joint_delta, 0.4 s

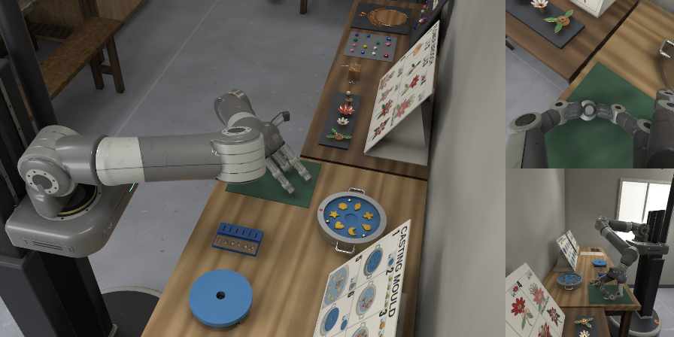R joints -3 82 68 112 76 -84 31, 479 468 22, 53 23 -82, 49 -87 7, 16, tips 0 -22 158, 30 116 164, 0 17 160, -30 114 165. Torso joints 781. Camera 658 -706 1122, -17 70 -69, 97 23 -1

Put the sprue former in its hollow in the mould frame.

R556470531522522521440485t500501499i500497502m500497498r500495503 T498
